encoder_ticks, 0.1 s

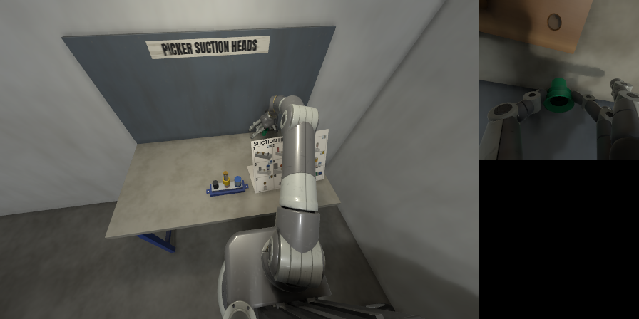R joints 16 62 8 58 -11 49 -129, 855 -132 63, 33 7 -94, -20 98 0, 41, tips 0 -34 175, 30 101 174, 0 31 178, -30 97 175. Torso joints 777. Base. Head -7 52. Camera 15 147 819, 62 -8 -78, -12 -99 0
2231,2759,2139,2708,1926,2604,576,41,0,-34,175,30,101,174,0,31,178,-30,97,175,777,0,0,2048,1969,2634

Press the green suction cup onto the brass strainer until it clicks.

2228,2722,2139,2741,1925,2608,583,27,0,-22,173,30,101,174,0,13,173,-30,94,176,777,0,0,2048,1969,2634
